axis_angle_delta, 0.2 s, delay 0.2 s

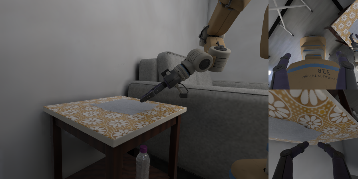R 296 -436 557, 76 -19 -62, 23 97 -1, 25, tips 0 -21 146, 0 20 147. L 284 -10 919, 0 0 -100, 0 -100 0, 126, tips 0 75 146, 0 -74 147. Camera 386 98 650, -9 -99 -11, -100 9 3

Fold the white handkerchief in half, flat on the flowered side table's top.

right position: 3.9 -1.2 0.8; rotation: 0.10 0.94 0.33 14.7; gripper: 2.5; thumb: 0.0 0.0 0.0; index: 0.0 0.1 0.0
left position: 0.0 0.0 0.0; rotation: 0.26 0.95 0.16 0.1
